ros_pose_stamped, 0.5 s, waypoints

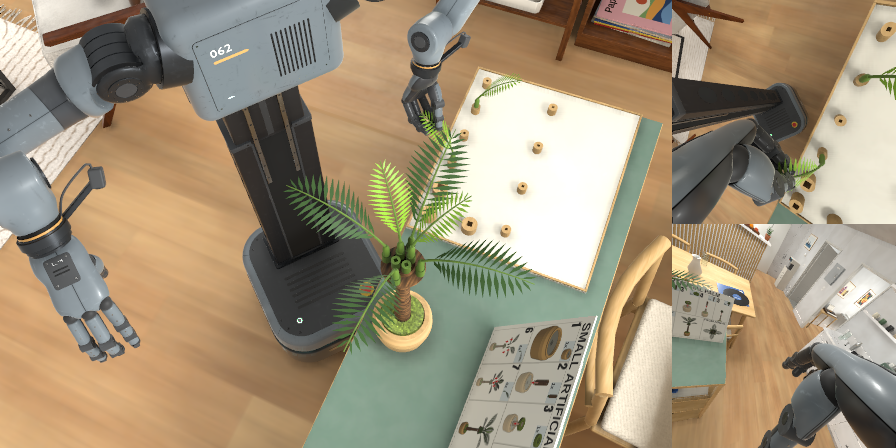R 424 -360 556, 0 0 -100, 100 0 0, 96, tips 17 -13 122, 29 106 123, 6 107 125, -18 107 121. L 131 335 147, 77 0 -64, 60 33 72, 0, tips 17 -39 123, 24 -52 125, 6 -51 124, -13 -49 121. Base. Camera 867 -141 1417, -43 12 -89, 42 90 -8
right_pose: {position: {x: 0.4241, y: -0.3599, z: 0.5561}, orientation: {x: -0.707, y: -0.707, z: 0.000, w: 0.000}}
right_gripper: {position: 0.0960}
right_thumb: {thumb_x: 0.0169, thumb_y: -0.0126, thumb_z: 0.1220}
right_index: {index_x: 0.0291, index_y: 0.1060, index_z: 0.1235}
right_middle: {middle_x: 0.0056, middle_y: 0.1069, middle_z: 0.1246}
right_ring: {ring_x: -0.0180, ring_y: 0.1068, ring_z: 0.1211}
left_pose: {position: {x: 0.1315, y: 0.3351, z: 0.1466}, orientation: {x: 0.522, y: 0.741, z: 0.245, w: 0.345}}
left_gripper: {position: 0.0000}
left_thumb: {thumb_x: 0.0170, thumb_y: -0.0386, thumb_z: 0.1229}
left_index: {index_x: 0.0239, index_y: -0.0521, index_z: 0.1251}
left_middle: {middle_x: 0.0056, middle_y: -0.0512, middle_z: 0.1237}
left_ring: {ring_x: -0.0127, ring_y: -0.0490, ring_z: 0.1210}
base: {forward: 0.0000, left: 0.0000, turn_left: 0.000}

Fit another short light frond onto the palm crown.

right_pose: {position: {x: 0.4241, y: -0.3601, z: 0.5561}, orientation: {x: -0.707, y: -0.707, z: 0.000, w: 0.000}}
right_thumb: {thumb_x: 0.0168, thumb_y: -0.0126, thumb_z: 0.1220}
left_pose: {position: {x: 0.1309, y: 0.3331, z: 0.1556}, orientation: {x: 0.522, y: 0.740, z: 0.245, w: 0.347}}
left_thumb: {thumb_x: 0.0210, thumb_y: -0.0673, thumb_z: 0.1092}
left_index: {index_x: 0.0220, index_y: -0.0318, index_z: 0.1159}
left_middle: {middle_x: 0.0056, middle_y: -0.0461, middle_z: 0.1212}
left_ring: {ring_x: -0.0123, ring_y: -0.0434, ring_z: 0.1185}
